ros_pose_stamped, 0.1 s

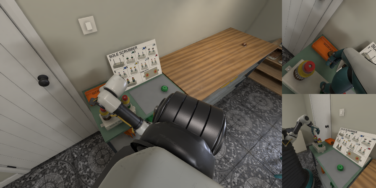R 381 -282 211, 0 0 -100, 97 -24 0, 44, tips 15 17 124, 23 76 125, 6 76 125, -10 40 66, -21 39 60. Base. Head -57 52. Camera 30 -67 750, 33 -51 -79, -84 -54 0
pose: {position: {x: 0.3806, y: -0.2822, z: 0.2113}, orientation: {x: 0.787, y: 0.617, z: -0.003, w: 0.001}}
gripper: {position: 0.0439}
thumb: {thumb_x: 0.0150, thumb_y: 0.0171, thumb_z: 0.1241}
index: {index_x: 0.0234, index_y: 0.0759, index_z: 0.1250}
middle: {middle_x: 0.0065, middle_y: 0.0760, middle_z: 0.1253}
ring: {ring_x: -0.0097, ring_y: 0.0403, ring_z: 0.0661}
little: {little_x: -0.0212, little_y: 0.0389, little_z: 0.0599}
base: {forward: 0.0000, left: 0.0000, turn_left: 0.000}
head: {pan: -0.998, tilt: 0.911}

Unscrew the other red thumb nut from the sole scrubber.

pose: {position: {x: 0.3884, y: -0.2641, z: 0.2111}, orientation: {x: 0.730, y: 0.683, z: 0.002, w: 0.001}}
gripper: {position: 0.0440}
thumb: {thumb_x: 0.0152, thumb_y: 0.0168, thumb_z: 0.1240}
index: {index_x: 0.0234, index_y: 0.0761, index_z: 0.1250}
ring: {ring_x: -0.0098, ring_y: 0.0403, ring_z: 0.0654}
little: {little_x: -0.0211, little_y: 0.0390, little_z: 0.0602}
base: {forward: 0.0000, left: -0.0001, turn_left: 0.000}
head: {pan: -0.995, tilt: 0.911}
